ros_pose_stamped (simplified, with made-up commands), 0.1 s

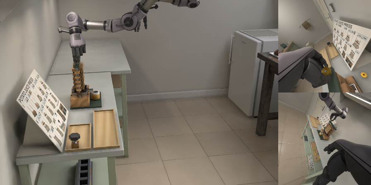R 347 -302 329, 0 0 -100, 38 93 0, 96, tips 15 -10 124, 26 103 125, 5 104 125, -11 40 66, -27 37 59. L 537 395 286, 0 0 -100, 50 -87 0, 21, tips 15 -25 124, 22 -62 124, 5 -61 124, -11 -40 63, -27 -38 57. Base. Camera -217 1913 757, 24 -90 -37, -97 -25 -2
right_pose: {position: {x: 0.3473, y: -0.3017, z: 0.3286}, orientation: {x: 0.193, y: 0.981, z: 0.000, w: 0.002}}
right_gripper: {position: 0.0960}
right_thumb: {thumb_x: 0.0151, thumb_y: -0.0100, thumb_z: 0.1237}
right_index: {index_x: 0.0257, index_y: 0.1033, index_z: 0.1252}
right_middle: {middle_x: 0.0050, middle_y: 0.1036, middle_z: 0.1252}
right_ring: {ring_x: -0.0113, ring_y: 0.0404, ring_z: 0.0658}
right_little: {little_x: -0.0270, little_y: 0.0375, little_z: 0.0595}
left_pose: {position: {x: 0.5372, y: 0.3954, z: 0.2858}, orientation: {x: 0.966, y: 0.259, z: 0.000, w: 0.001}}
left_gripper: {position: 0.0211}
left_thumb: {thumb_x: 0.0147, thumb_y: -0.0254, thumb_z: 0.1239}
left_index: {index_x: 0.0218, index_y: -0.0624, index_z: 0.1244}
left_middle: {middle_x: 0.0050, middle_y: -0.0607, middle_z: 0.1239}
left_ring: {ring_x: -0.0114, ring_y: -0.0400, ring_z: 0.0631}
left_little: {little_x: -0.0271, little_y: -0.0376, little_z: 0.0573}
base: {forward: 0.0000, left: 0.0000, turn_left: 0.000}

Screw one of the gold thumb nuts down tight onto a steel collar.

right_pose: {position: {x: 0.3473, y: -0.3009, z: 0.3282}, orientation: {x: 0.193, y: 0.981, z: 0.001, w: 0.002}}
right_thumb: {thumb_x: 0.0150, thumb_y: -0.0100, thumb_z: 0.1240}
right_index: {index_x: 0.0259, index_y: 0.1033, index_z: 0.1254}
right_middle: {middle_x: 0.0050, middle_y: 0.1038, middle_z: 0.1252}
right_ring: {ring_x: -0.0114, ring_y: 0.0404, ring_z: 0.0659}
right_little: {little_x: -0.0271, little_y: 0.0378, little_z: 0.0591}
left_pose: {position: {x: 0.5367, y: 0.3967, z: 0.2868}, orientation: {x: 0.970, y: 0.242, z: 0.000, w: 0.001}}
left_gripper: {position: 0.0059}
left_thumb: {thumb_x: 0.0177, thumb_y: -0.0554, thumb_z: 0.1129}
left_index: {index_x: 0.0208, index_y: -0.0484, index_z: 0.1194}
left_middle: {middle_x: 0.0050, middle_y: -0.0487, middle_z: 0.1189}
left_ring: {ring_x: -0.0114, ring_y: -0.0400, ring_z: 0.0601}
left_little: {little_x: -0.0270, little_y: -0.0376, little_z: 0.0562}
base: {forward: 0.0000, left: 0.0001, turn_left: 0.000}
